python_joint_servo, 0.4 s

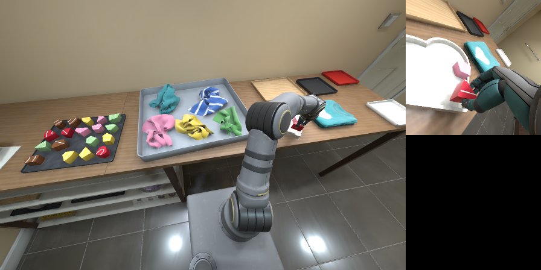R joints 11 37 -53 91 32 30 -1, 393 -433 75, 2 -1 -100, 34 -94 2, 19, tips 12 22 104, 18 56 106, 3 53 105. Torso joints 481. Base. Head -10 52. Camera 14 145 596, 61 -11 -79, -17 -98 0
arm.servo_j([0.189, 0.642, -0.927, 1.585, 0.564, 0.525, -0.010])
arm.gripper.move(0.019)
arm.move_thumb(0.012, 0.022, 0.104)
arm.move_index(0.018, 0.056, 0.106)
arm.move_middle(0.003, 0.053, 0.105)
torso.move(0.481)
base.move(0.000, 0.000, 0.000)
head.move(-0.175, 0.907)

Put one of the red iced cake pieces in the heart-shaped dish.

arm.servo_j([0.182, 0.640, -0.918, 1.622, 0.578, 0.483, -0.005])
arm.gripper.move(0.004)
arm.move_thumb(0.013, 0.027, 0.103)
arm.move_index(0.018, 0.052, 0.105)
arm.move_middle(0.003, 0.052, 0.105)
